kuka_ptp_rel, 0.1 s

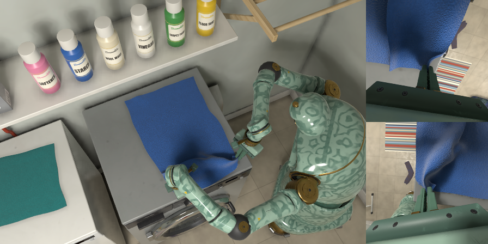R joints 145 -10 -79 87 -107 100 7, 457 180 914, 17 27 -95, 89 -46 3, 4. L joints 137 53 -88 73 147 -136 120, 654 398 886, 6 -2 -100, -74 67 -6, 3. Torso joints 47. Camera 458 749 2305, 18 -41 -90, -93 -36 -2

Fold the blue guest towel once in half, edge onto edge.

R: PTP_REL {A1 0.12, A2 0.99, A3 1.35, A4 2.03, A5 -1.29, A6 -1.37, A7 3.53}
R: GRIP(0.0)
L: PTP_REL {A1 0.73, A2 1.33, A3 1.65, A4 1.15, A5 -0.94, A6 1.29, A7 -0.87}
L: GRIP(0.0)
